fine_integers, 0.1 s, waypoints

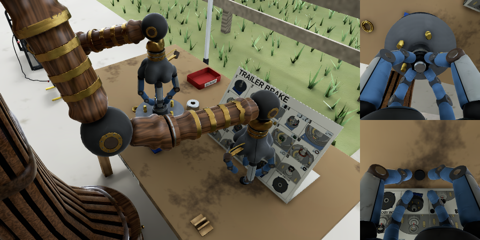R 545 -468 64, 0 0 -100, 71 70 0, 53, tips 0 -36 178, 36 0 179, 0 37 178, -37 0 179. L 441 -97 178, 0 0 -100, 88 -47 0, 32, tips 0 26 178, 26 0 178, -1 -25 179, -26 0 178. Base. Camera 22 -794 797, 45 60 -66, 81 -59 0
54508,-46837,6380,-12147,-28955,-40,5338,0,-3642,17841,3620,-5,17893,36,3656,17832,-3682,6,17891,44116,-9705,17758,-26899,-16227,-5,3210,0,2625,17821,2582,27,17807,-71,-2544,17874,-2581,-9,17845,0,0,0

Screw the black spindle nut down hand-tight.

54523,-46811,6384,-12146,-28953,-37,5351,0,-3646,17840,3635,-97,17892,36,3665,17828,-3622,6,17886,44118,-9653,17723,-26841,-16318,-39,3427,0,2771,17826,2694,28,17810,-72,-2650,17879,-2686,-9,17848,-3,-7,-5
